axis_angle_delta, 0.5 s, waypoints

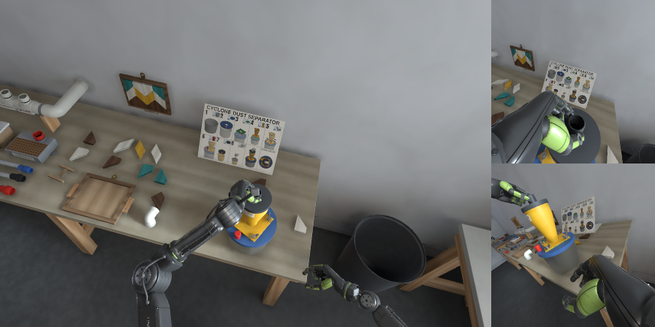R 411 -235 165, -3 85 -53, 100 4 1, 17, tips 15 24 124, 15 70 125, 6 44 74, -10 41 66, -22 40 59. L 650 -25 379, 26 -66 -71, -93 -36 0, 17, tips 16 -24 124, 16 -67 125, 7 -45 62, -11 -42 56, -22 -42 51. Base. Camera 81 88 1314, 60 -7 -80, -1 -100 7

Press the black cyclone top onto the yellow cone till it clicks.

right position: 0.1 0.0 0.0; gripper: 1.7; thumb: 0.0 0.0 0.0; index: 0.0 0.0 0.0; middle: 0.0 0.0 0.0; ring: 0.0 0.0 0.0; little: 0.0 0.0 0.0
left position: 0.2 0.1 -0.2; rotation: 0.54 0.61 0.58 0.3; gripper: 3.0; thumb: 0.0 1.1 0.0; index: 0.0 -1.2 0.0; middle: 0.0 0.0 0.2; ring: 0.0 0.0 0.1; little: 0.1 0.1 0.1
base: 0.0 0.0 0.0
